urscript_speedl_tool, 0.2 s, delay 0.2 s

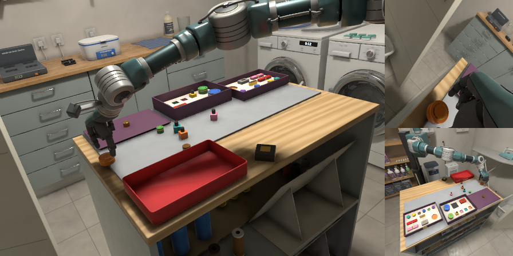R -289 393 707, 0 100 1, -75 -1 66, 40, tips 15 9 125, 15 85 125, 6 43 74, -10 40 66, -21 39 60. Base. Camera 449, -5 45 89, 99 10 0

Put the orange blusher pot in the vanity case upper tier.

speedl(in_tool([0.002, 0.004, 0.048, 0.00, 0.00, 0.00]), a=5)
rq_move(165)
set_thumb([0.000, 0.006, 0.000])
set_index([-0.004, -0.005, 0.000])
set_middle([0.000, 0.005, 0.003])
set_ring([0.000, 0.000, 0.008])
set_little([-0.001, 0.005, 0.000])
set_base([0.000, 0.000, 0.00])
